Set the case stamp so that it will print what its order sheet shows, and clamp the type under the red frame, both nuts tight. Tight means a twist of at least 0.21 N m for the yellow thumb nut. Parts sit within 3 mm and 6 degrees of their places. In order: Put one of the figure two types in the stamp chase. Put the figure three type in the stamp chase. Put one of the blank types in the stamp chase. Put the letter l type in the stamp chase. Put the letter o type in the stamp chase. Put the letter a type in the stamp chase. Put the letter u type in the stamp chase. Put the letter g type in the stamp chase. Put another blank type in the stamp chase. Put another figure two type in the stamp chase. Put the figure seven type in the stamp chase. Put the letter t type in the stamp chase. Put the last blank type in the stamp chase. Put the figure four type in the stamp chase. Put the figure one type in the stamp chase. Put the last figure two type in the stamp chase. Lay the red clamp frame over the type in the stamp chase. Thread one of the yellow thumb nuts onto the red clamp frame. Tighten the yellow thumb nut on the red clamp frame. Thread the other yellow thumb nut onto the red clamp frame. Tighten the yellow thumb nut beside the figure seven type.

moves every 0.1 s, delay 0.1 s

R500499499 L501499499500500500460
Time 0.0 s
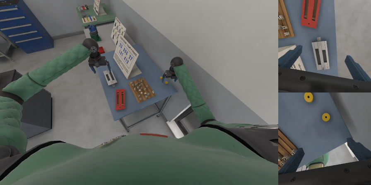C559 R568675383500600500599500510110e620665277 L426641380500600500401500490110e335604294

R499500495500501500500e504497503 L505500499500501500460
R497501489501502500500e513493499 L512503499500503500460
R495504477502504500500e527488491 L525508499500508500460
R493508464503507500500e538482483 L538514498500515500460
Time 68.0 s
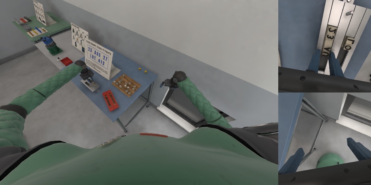C559 R562678368489596527599513493110e641658255 L374695399500600500435500424022e334617280

L501487499
L507480498500500500503
L519476496
L537480495500501500500
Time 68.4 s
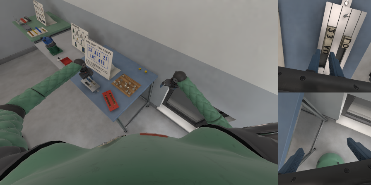C559 R562678368489596527599513493110e641658255 L376690399500600500435500424025e333616280

L552487493500503500495
L562493492500504500500e518511519
L566496491500504500500
L566498491500504500500
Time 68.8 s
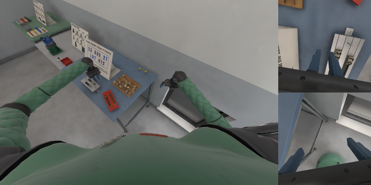C559 R562678368489596527599513493110e641658255 L397685396500600501432500427020e337618284

L565499491499504500500
L565499491500505500500
L564499491500505500500e530515524
L566499491500504499500e532514525
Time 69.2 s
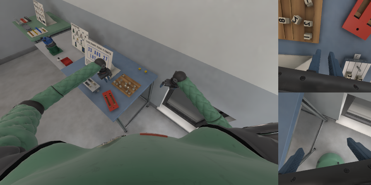C559 R562678368489596527599513493110e640658255 L424686393499600500427500431020e346625291

L564498491500504500500
L564498491500504500500
L564499491500504500500
L565499491500504499500e541514524
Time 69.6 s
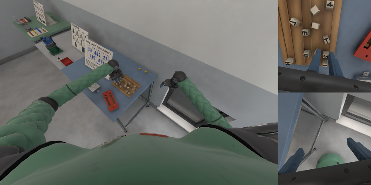C559 R562678368489596527599513493110e640658255 L450686390499600500424500435020e358631300

L566499490500504499500e542512525
L560500491500504500500
L558503492500504500500
L545505494
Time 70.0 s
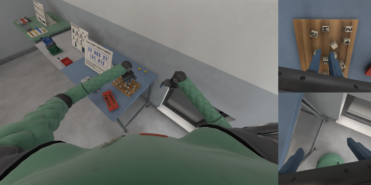C559 R562678368489596527599514492110e640658255 L477686386500600500420500440020e374637309

L528508495
L512507496
L503504498
hold
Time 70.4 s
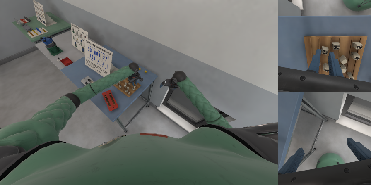C559 R561678368489596527599514493110e639658255 L487689385500600500419500441020e384640312

L499499499500501500500
hold
hold
L499505499500499500500
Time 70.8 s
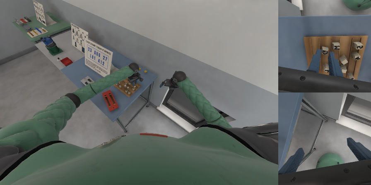C559 R562678368489596527599514493110e640658255 L488689385500600500419500442020e385640312

L498511499
L498514499
L498512499e503501500
L499508499
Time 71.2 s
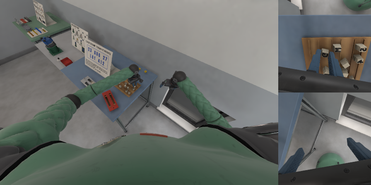C559 R562678368489596527599514493110e640658255 L487694385500600500419499441020e385642311

L499504499501499500490
hold
L499499499500500499500
hold
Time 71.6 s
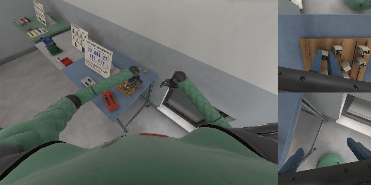C559 R562678368489596527599514493110e640658255 L487696385499600500420500440015e385642310

L499497499
L500490499500500500494
L498482499
L493473500500501500500
